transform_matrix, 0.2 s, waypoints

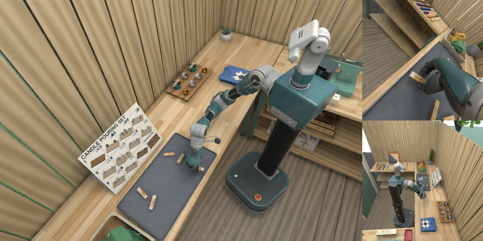R 490 -151 61, 0 1 -100, 83 56 0, 15, tips 15 32 125, 23 62 126, 7 61 125, -10 41 61, -22 40 56. Base. Camera 835 264 1187, -34 -51 -79, -78 62 -6
matrix: -0.561 0.828 -0.004 0.490 0.828 0.561 0.013 -0.151 0.013 0.004 -1.000 0.061; gripper: 0.015; thumb: 0.015 0.032 0.125; index: 0.023 0.062 0.126; middle: 0.007 0.061 0.125; ring: -0.010 0.041 0.061; little: -0.022 0.040 0.056
base: 0.000 0.000 0.000

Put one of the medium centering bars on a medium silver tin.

matrix: -0.547 0.837 -0.005 0.475 0.837 0.547 0.014 -0.171 0.014 0.004 -1.000 0.063; gripper: 0.000; thumb: 0.015 0.037 0.123; index: 0.024 0.060 0.124; middle: 0.007 0.059 0.124; ring: -0.010 0.041 0.062; little: -0.021 0.040 0.056
